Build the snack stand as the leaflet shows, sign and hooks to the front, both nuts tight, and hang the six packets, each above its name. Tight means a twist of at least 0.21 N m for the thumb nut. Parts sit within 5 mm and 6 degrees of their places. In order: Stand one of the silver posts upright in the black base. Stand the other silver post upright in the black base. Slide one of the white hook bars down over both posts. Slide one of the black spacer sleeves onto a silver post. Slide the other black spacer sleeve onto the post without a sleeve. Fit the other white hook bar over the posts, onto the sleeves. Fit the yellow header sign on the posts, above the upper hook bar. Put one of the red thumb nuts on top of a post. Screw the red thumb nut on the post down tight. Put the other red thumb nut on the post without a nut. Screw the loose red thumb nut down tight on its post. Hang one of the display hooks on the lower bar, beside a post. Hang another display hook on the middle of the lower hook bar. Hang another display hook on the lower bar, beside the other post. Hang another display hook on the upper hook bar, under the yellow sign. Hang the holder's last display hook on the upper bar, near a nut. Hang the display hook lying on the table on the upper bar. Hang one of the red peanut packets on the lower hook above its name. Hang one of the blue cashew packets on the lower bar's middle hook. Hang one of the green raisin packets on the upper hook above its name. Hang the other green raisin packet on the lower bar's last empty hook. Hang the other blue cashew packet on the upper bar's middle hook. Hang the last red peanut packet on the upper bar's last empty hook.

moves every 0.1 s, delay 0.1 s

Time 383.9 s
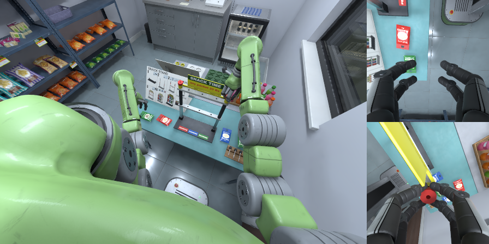C559 R563626361499600500584501554003t519492646i518511646m482510646r482490647e555580286 L432658363500600500458500409045t518531646i518470646m482470646r482530646e451615290

R500499497500530500500e500500501
R500498497500530500500e500500501
R500498498500528500500e500500501
R501498498500518500500
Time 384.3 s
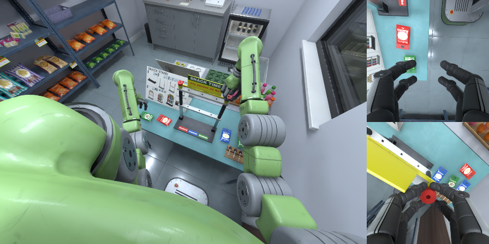C559 R563627361499600500599501514003t519493646i518511646m482510646r482490647e555581286 L432658363500600500458500409045t518531646i518470646m482470646r482530646e451614290

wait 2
Rt500507497i500489496m500490496r500512495
Rt500502499i500496499m500497499r500504499
Rt500499500i500501500m500501500r500499500
Rt500499500m500501500r500499500
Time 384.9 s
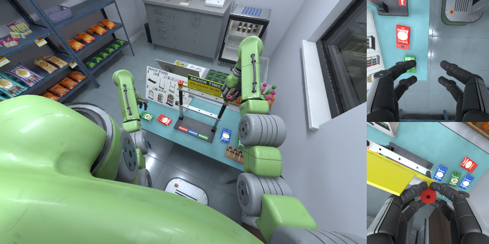C559 R563626361499600500600501504005t519491646i518513647m482512646r482489647e555580286 L432658363500600500458500409045t518531646i518470646m482470646r482530646e451614290

R500499498t500498499i500501499m500502499r500499499
Ri500502499m500502499r500498499
Rt499493500i500506500m500506500r500494500
Rt499491501i500508500m500509501r500492500
Ri500506500m500506501r500495500
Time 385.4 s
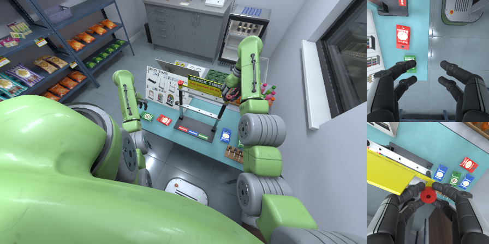C559 R563626361499600500600501504015t519486646i518517646m482516646r482484647e555580286 L432658364500600500458500409045t518531646i518470646m482470646r482530646e451614290

Rt500497500i500501500m500502500
R501499498501497500500m500499500
R501499498501482500500
R501500498500466500500
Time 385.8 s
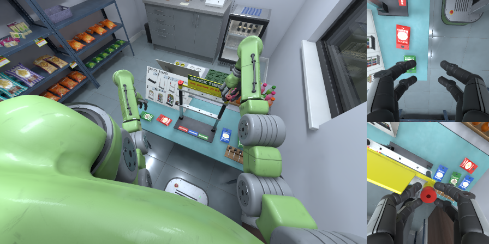C559 R563626361499600501600501508023t519481646i518520646m482520646r482481647e555581286 L432658364500600500458500409045t518531646i518470646m482470646r482530646e451614290

R501500498500457500500
R501499498500455500500
R501500498500455500500
R500499498500456500500e500502502
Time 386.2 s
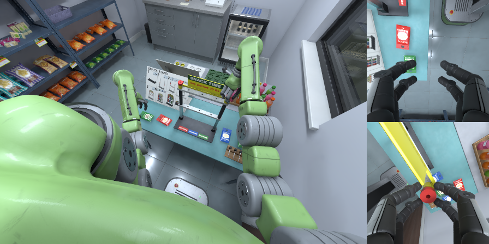C559 R563626361499600500576501565022t519481646i518519646m482519646r482481647e555583286 L432658364500600500458500409045t518531646i518470646m482470646r482530646e451614290

R500499498500456500500e500499501
R501499498500459500500e500499501
R501500498500473500500e501500502
hold
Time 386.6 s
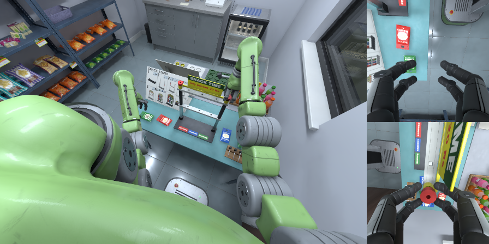C559 R563627361500600499526501597022t519481646i518519646m482519646r482481647e555584287 L432659364500600500458500409045t518531646i518470646m482470646r482530646e451615290

hold
hold
Rt500504500i500496500m500496500r500505500
hold
Rt500504500i500496500m500496500r500505500
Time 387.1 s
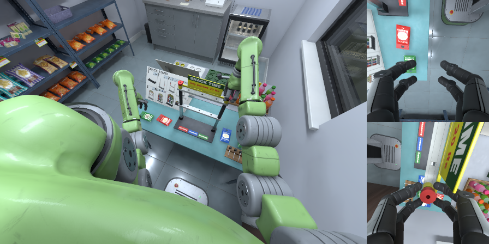C559 R563627361500600499522501597019t519483646i518518646m482517646r482483647e555584287 L432659364500600500458500409045t518531646i518470646m482470646r482530646e451615290

Rt500504500i500496500m500496500r500505500
Rt500504500i500496500m500496500r500505500
Rt500504500i500496500m500496500r500505500
Rt500499500i500496500m500501500r500506500
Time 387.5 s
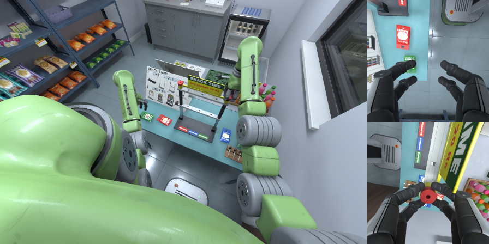C559 R563627361500600499523501597010t519488646i518513646m482514647r482488647e555584287 L432659364500600500458500409045t518531646i518470646m482470646r482530646e451615290

Ri500495500m500501500r500500499
Rt500504498i500496498m500494497r500505497
Rt500509497i500490495m500487495r500511494
R500499498500506500500t500510497i500488494m500486495r500514494
R500498498500518500500t500506498i500491496m500490497r500511496
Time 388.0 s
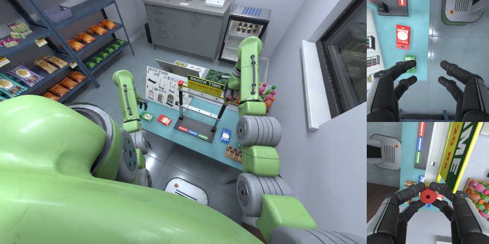C559 R563627361500600499523501597006t519489646i518511646m482513646r482490646e555584287 L432659364500600500458500409045t518531646i518470646m482470646r482530646e451615290

R500498498501527500500t499505498m500490497
R501497498501529500500t499505498i500491496m500490496r500511495
R501497497500529500500t499506498m500489496r500511495
R501497498500530500500r500512495e501494501
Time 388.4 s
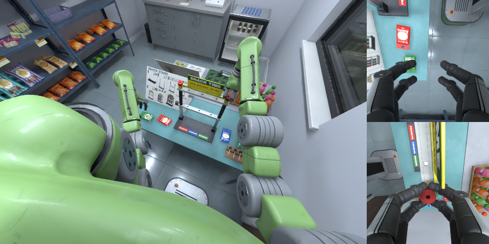C559 R563627361499600500553501585001t519492645i518509645m482510646r482492646e555582286 L432659363500600500458500409045t518531646i518470646m482470646r482530646e451615290

R500497498501530500500i500490496m500489495e500499502
R500497498501530500500t499507497i500489496m500488495r500513495e500500501
R500497497500530500500i500488495r500513494e500499502
R500498497500529500500m500487495r500514494e501499502
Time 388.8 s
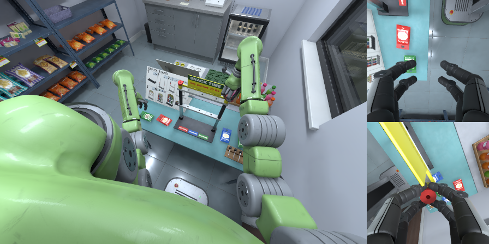C559 R563626361500600500584500554000t519493645i518509645m482509646r482493646e555581285 L432658363500600500458500409045t518531646i518470646m482470646r482530646e451614290

R501498498500529500500t499508497e501498502
R501498498500530500500e501498502
R501498498500523500500i500487494m500487494r500515493e501500503
R501498498501512500500e500501502
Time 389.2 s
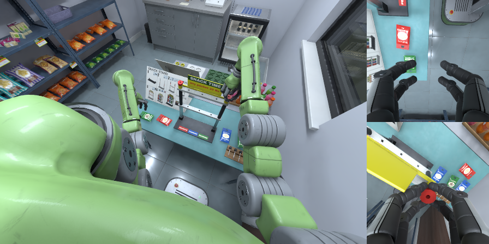C559 R563627361499600500599501514000t519493646i518508646m482509646r482493646e555580286 L432659363500600500458500409045t518531646i518470646m482470646r482530646e451615290

Re500501502 Le500499502
R501498498500500500500
hold
hold
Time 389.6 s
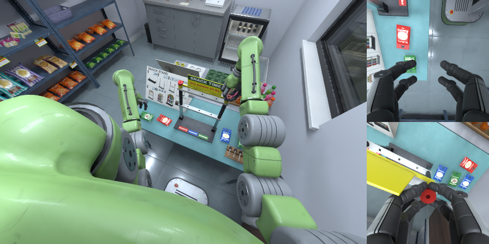C559 R563626361499600500600501503000t519493646i518508646m482509646r482493646e555581286 L432658363500600500458500409045t518531646i518470646m482470646r482530646e451614290

Rt499507497i500489495m500488495r500513494
Rt499499499i500497498m500497498r500503497
Rt499491500i500507500m500507500r500492500
Rt499489501i500510501m500510501r500489500
Rt499489501i500512501m500511501r500488501
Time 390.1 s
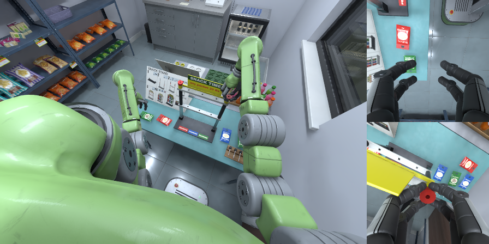C559 R563626361499600500600501504007t519488645i518511645m482511645r482489646e555581286 L432658363500600500458500409045t518531646i518470646m482470646r482530646e451614290

Rt500492501i500508501r500491501
Rt500497500i500503500m500503500r500496500
R500500498t500501500m500499500r500501500
R500499498500490500500i500499500m500499500r500502500
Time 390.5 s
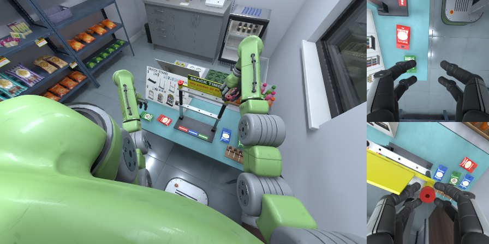C559 R563626361499600500600501504025t518479647i518520646m482520647r482479647e555581286 L432658364500600500458500409045t518531646i518470646m482470646r482530646e451614291

R500499498500473500500
R501499498500460500500
R501499498500456500500
R501500498500455500500
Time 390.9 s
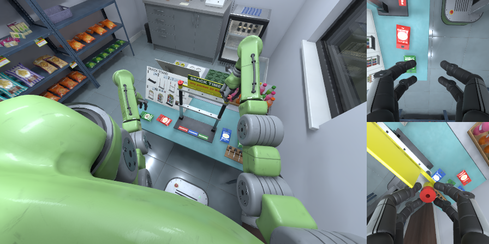C559 R563626361500600500590501544022t518481647i518519646m482519647r482481647e555582286 L432658364500600500458500409045t518531646i518470646m482470646r482530646e451614290

R500500498500455501500e500502501
R500500498500455501500e500500501
R500499498501456500500e500500501
R500500498500465500500
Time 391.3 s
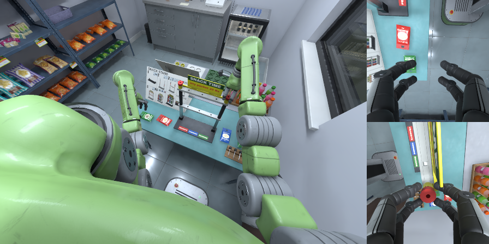C559 R563627361499600499544501590022t518481647i518519646m482519647r482481647e555584287 L432659364500600500458500409045t518531646i518470646m482470646r482530646e451614290

R500499498500483500500
hold
R501499498500500500500
hold
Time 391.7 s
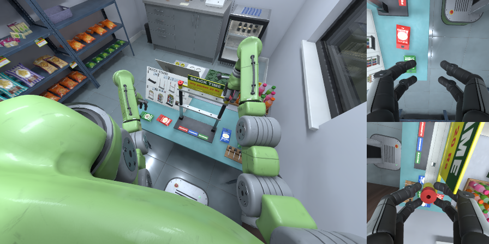C559 R563627361500600499522501597022t518481647i518519646m482519647r482481647e555584287 L432659364500600500458500409045t518531646i518470646m482470646r482530646e451615290

Rt500505500i500495500m500495500r500505500
hold
Rt500505500m500495500r500505500
Rt500505500i500495500m500495500r500505500
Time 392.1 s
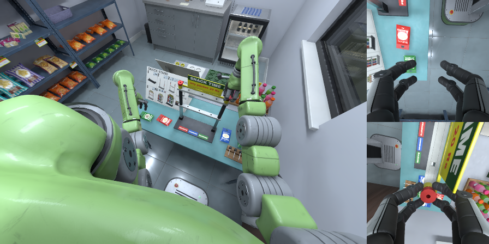C559 R563627361500600499522501597014t518485647i518516646m482515647r482485647e555584287 L432659364500600500458500409045t518531646i518470646m482470646r482530646e451615290

Rt500505500i500495500m500495500r500505500
Rt500505500i500499500m500495500r500506500
Rt500501499i500497499m500497499r500504499
Rt500505497i500491496m500492496r500509496
R501500498500506500500t500506496i500487494m500489494r500511494
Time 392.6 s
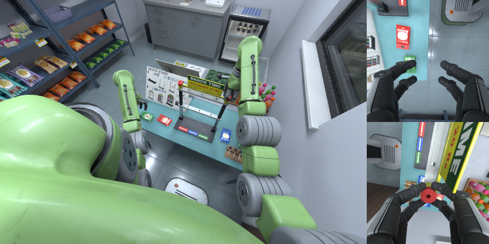C559 R563626361500600499522501597009t518490647i518514647m482512647r482488648e555584287 L432659364500600500458500409045t518531646i518470646m482470646r482530646e451615290

R501499498500518500500t500506497i500488495m500490495
R501499498501527500500m500492497r500509496
R501498498501529500500
R501498498500530500500
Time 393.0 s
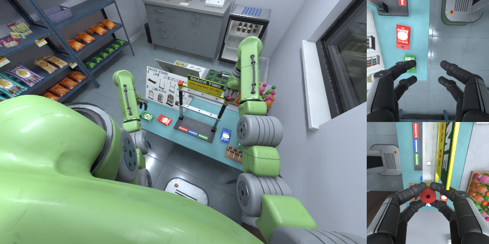C559 R563627361500600500543501590006t519490646i518512646m482510645r482490646e555583286 L432659363500600500458500409045t518531646i518470646m482470646r482530646e451614290

R501498498500530500500i500490497
R501498498500529500500e501499502 Le500499502
R501499498500529500500e501503502
R501499498500530500500e500501501
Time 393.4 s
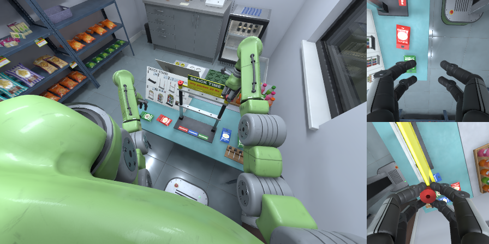C559 R563627361499600500577501563006t519490646i518512646m482510646r482490646e555580286 L432659364500600500458500409045t518531646i518470646m482470646r482530646e451614290

R500499497500530500500e500500501
R500499497500530500500e500499501
R500499498500529500500e500497501
R500499498500523500500e500498502
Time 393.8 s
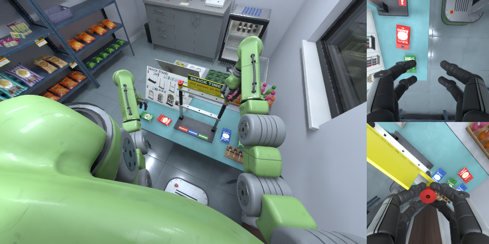C559 R563626361499600500597501524006t519490646i518512646m482510646r482489646e555581286 L432659363500600500458500409045t518531646i518470646m482470646r482530646e451614290

Ri500490496m500491497r500510496
R500499498500503500500
hold
hold
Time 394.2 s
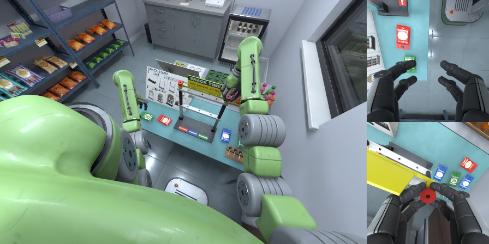C559 R563627361499600500600501504006t519490646i518512646m482510646r482489646e555581286 L432659364500600500458500409045t518531646i518470646m482470646r482530646e451614290

Rt500503499i500495498m500496498r500505498
Rt499500500i500499500m500501500r500501500
Rt500499500i500501500r500499500
Rt500498500i500501500m500501500r500499500
R501499498t500498500i500502500m500502500r500498500
Rt500497500i500503500m500503500r500497500
Rt500493500i500506500m500508500r500493500
Rt500493500
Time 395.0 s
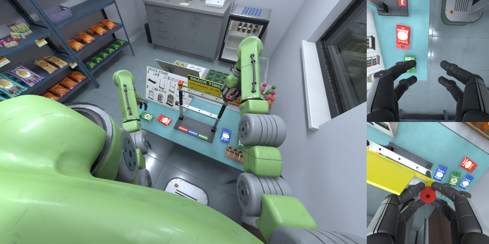C559 R563627361499600500600501504012t519487646i518515647m482513646r482486647e555580286 L432659364500600500458500409045t518531646i518470646m482470646r482530646e451614290

Rt500496501i500503500m500505500r500496500
hold
R500499498501490500500
R500499498501473500500
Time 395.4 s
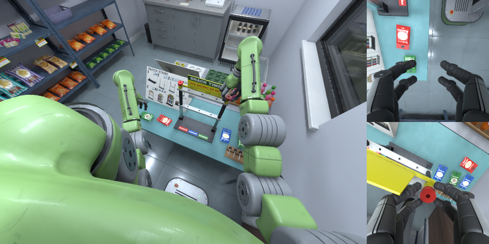C559 R563627361499600500600501504023t519481647i518519647m482519646r482481647e555580286 L432659364500600500458500409045t518531646i518470646m482470646r482530646e451614290

R501500498500460500500
R501500498500456500500
R501499498500456500500
R501499498500456500500
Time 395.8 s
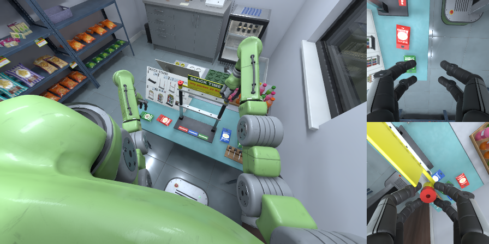C559 R563627361499600500586500551022t519481647i518519647m482519646r482481647e555583286 L432659364500600500458500409045t518531646i518470646m482470646r482530646e451614290

R500499499500455500500e500501503
R500499498500455500500e500499501
R500499497500465500500e500498500
R500500497500483501500e500498501 Le500506503
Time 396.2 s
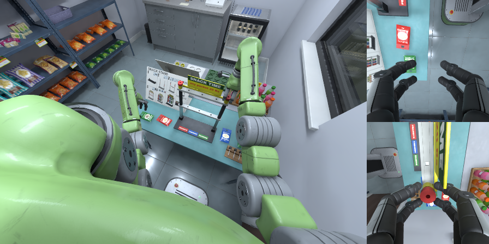C559 R563627361500600500537500593022t519481647i518519647m482519646r482481647e555585287 L432659364500600500458500409045t518531646i518470646m482470646r482530646e451614290

R500499498
R501499499500500500500
R501498499
hold
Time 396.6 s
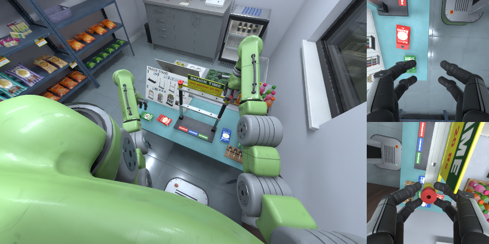C559 R563626361499600499522501597022t519481647i518519647m482519646r482481647e555583287 L432658364500600500458500409045t518531646i518470646m482470646r482530646e451615291

Rt500506500i500495500m500496500r500506500
hold
Rt500506500i500495500m500496500r500506500
Rt500506500i500494500m500495500r500506500
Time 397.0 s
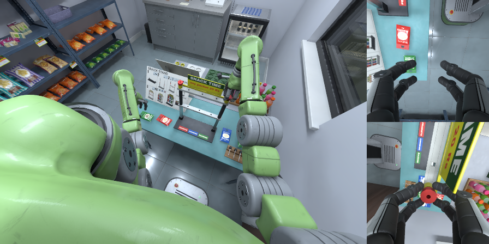C559 R563626361499600499522501597013t519486647i518516647m482516646r482485647e555583287 L432658364500600500458500409045t518531646i518470646m482470646r482530646e451615291

Rt500506500i500494500r500506500
Rt500504500i500494500m500500501r500506500
Rt500503498i500496498m500496498r500504498
Rt500506497i500491496m500490496r500509496
R501500498500506500500t500510495i500486493m500484493r500514493
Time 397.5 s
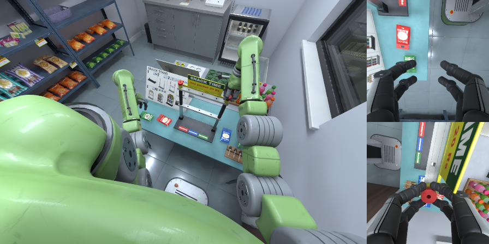C559 R563626361499600499522501597005t519490647i518512648m482515647r482490648e555583287 L432658364500600500458500409045t518531646i518470646m482470646r482530646e451615291

R501499498500518500500t499511495i500485493r500515493
R501499498500527500500t499508496
R501498498501529500500t499504499i500493497m500491497r500510496
R501498498501530500500t499504498i500492497m500491497
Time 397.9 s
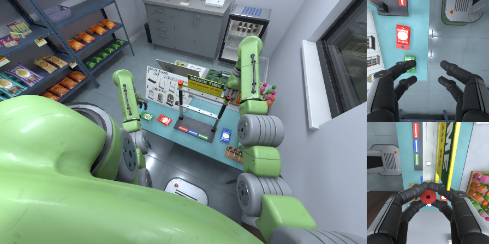C559 R563626361499600499543501590000t519495645i518508645m482511645r482492646e555581286 L432658363500600500458500409045t518531646i518470646m482470646r482530646e451615290

R501498498500530500500
R501498498500530500500t499505498r500510496
R501498498500529500500
R501498498500529500500
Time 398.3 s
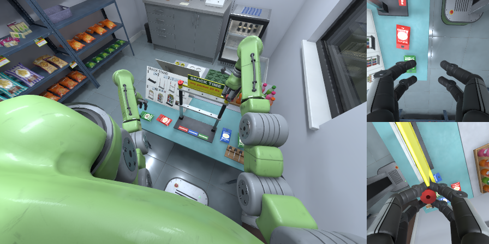C559 R563626361499600500578501563000t519494645i518508646m482511646r482492646e555578285 L432658363500600500458500409045t518531646i518470646m482470646r482530646e451615290

R501498498500530500500
R501498498500530500500t499506497i500490496m500490496r500511495
R501498497501529500500
R501498497501523500500
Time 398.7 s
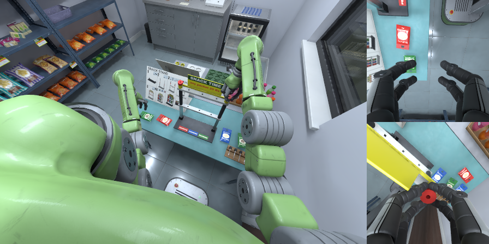C559 R563626361499600500597501524000t519494646i518508646m482511646r482492646e555575285 L432658363500600500458500409045t518531646i518470646m482470646r482530646e451615290

R501498498500512500500
Ri500490495m500489495r500512494
hold
hold
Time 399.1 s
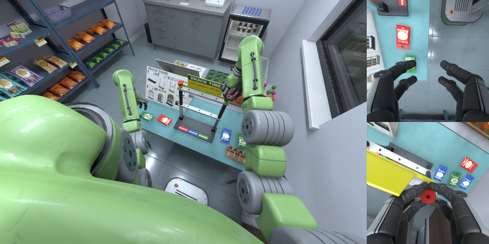C559 R563626361499600500600501503000t519494646i518508646m482511646r482492646e555575285 L432658363500600500458500409045t518531646i518470646m482470646r482530646e451615290

Rt499505498i500492496m500491497r500510496
Rt499498500i500499499m500498499r500502498
Rt499490501i500508501m500505501r500493500
Rt499487501i500511501m500508501r500490500
R500498497t499487501i500512501m500508501r500490500
Rt500491500i500507500r500492500
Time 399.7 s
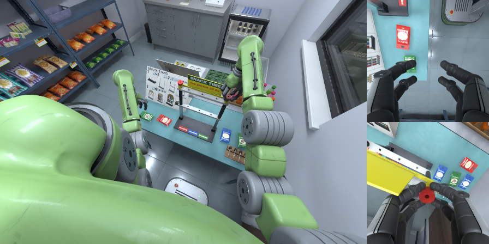C559 R563626361499600500600501504011t519486646i518514646m482515646r482486646e555574285 L432658363500600500458500409045t518531646i518470646m482470646r482530646e451615290

Rt500498500i500502500m500502500r500497500
Rt500501500
R501500499500490500500t500503500r500501500e500509504 Le500499501
R501499498500473500500
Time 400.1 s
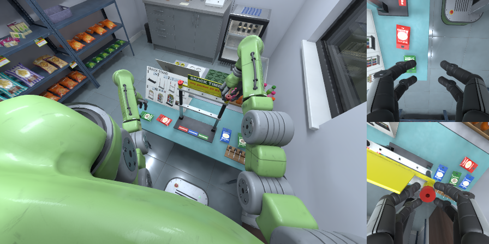C559 R563626361499600500600501504025t518479647i518520647m482519647r482480646e555574285 L432658364500600500458500409045t518531646i518470646m482470646r482530646e451615291

R501500498500460500500t500501500
R500499498501456500500
R500500498500455500500
R500499498500455500500
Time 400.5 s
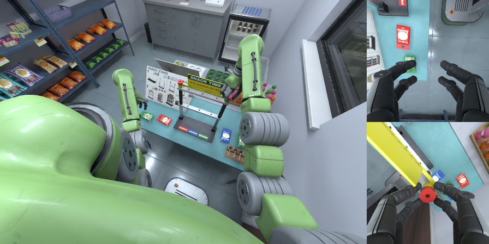C559 R563625361499600500586501551022t518481647i518519647m482519647r482480646e555578285 L432657364500600500458500409045t518531646i518470646m482470646r482530646e451614290

R500499498500455500500
R500499498500455500500
R501499498500465500500
R501499498500483501500
